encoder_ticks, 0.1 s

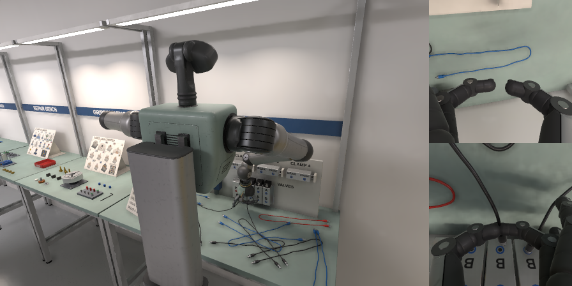R joints 66 20 -102 93 -63 -37 60, 491 -44 51, 26 3 -97, -13 99 -1, 0, tips 0 -8 128, 23 78 145, 0 4 130, -23 78 145. L joints 79 79 -91 98 -75 -3 -2, 457 501 203, 6 -3 -100, 34 94 0, 11, tips 0 15 129, 23 -101 130, 0 -14 131, -23 -101 130. Torso joints 923. Base. Camera -594 -458 793, 83 47 -31, 48 -88 -5
2802,2275,888,3106,1333,1628,2732,0,0,-8,128,23,78,145,0,4,130,-23,78,145,2952,2949,1014,3162,1194,2009,2028,11,0,15,129,23,-101,130,0,-14,131,-23,-101,130,923,0,0,2048

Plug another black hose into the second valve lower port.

2802,2276,888,3108,1334,1627,2732,0,0,-3,125,23,77,145,0,-4,125,-23,76,145,2952,2949,1014,3161,1194,2010,2028,11,0,16,129,23,-103,129,0,-14,131,-23,-103,129,923,0,0,2048
